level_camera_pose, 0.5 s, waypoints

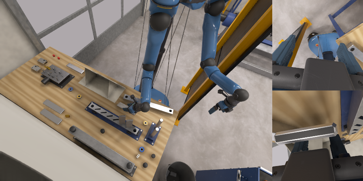R 10 1000 472, -56 76 33, -63 -14 -76, 47. L 652 817 383, 0 100 0, -98 0 -18, 94. Base. Camera 1884, 7 84 54, 100 -9 0
R503750368444576533437486424047 L663704346500600500402500482094 B500500500

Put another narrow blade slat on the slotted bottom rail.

R493733362476597504416481450034
